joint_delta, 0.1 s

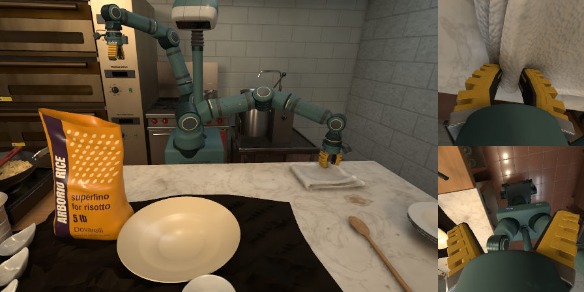R joints -44 19 6 77 -15 100 49, 391 48 448, 0 0 -100, 0 -100 0, 87. L joints 11 -76 -106 53 -53 74 -50, -576 354 24, 0 0 -100, 100 5 0, 27. Torso joints 128. Camera 5 1302 490, -8 -93 -36, -100 8 2

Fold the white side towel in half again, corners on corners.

R499500500500500500501500 L499498499498499499499490
